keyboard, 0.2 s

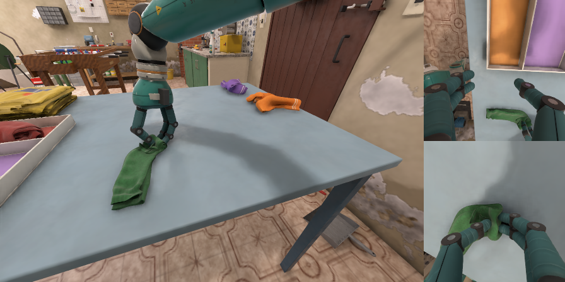R -142 217 320, -11 98 -13, 62 18 76, 10, tips 0 -14 143, 12 14 145, -12 14 145. L -345 117 107, 0 100 0, -29 0 96, 69, tips 0 44 145, 12 -43 147, -12 -43 147. Base. Head -17 34. Camera 235, 0 57 82, 100 0 0

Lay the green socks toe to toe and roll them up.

R> a2 s2 x5 thumb 0 1 0 index 0 -1 0 middle 0 -1 0
